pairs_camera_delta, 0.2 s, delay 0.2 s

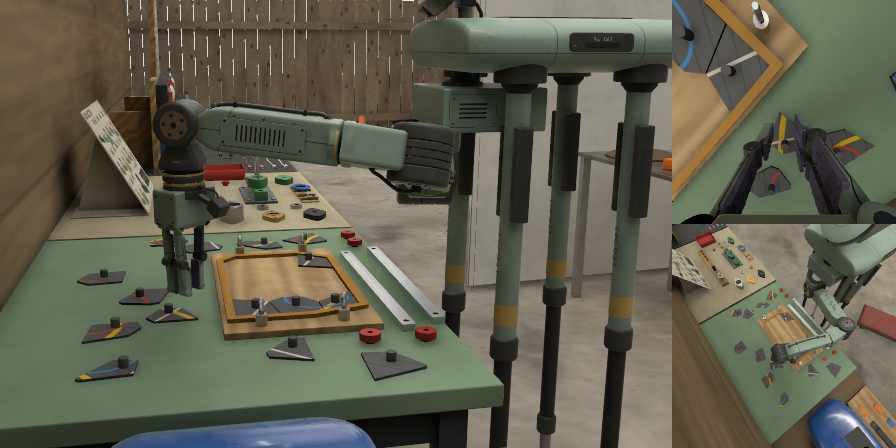R -231 88 1225, 0 97 23, -59 19 -78, 26. Base. Camera 428, 0 -97 -22

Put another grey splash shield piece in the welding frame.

position x=-93 y=+4 z=-17 rotation rx=-0.4 ry=+34.6 rz=+8.5 | base forward=+0 left=+0 turn_left=+0.0
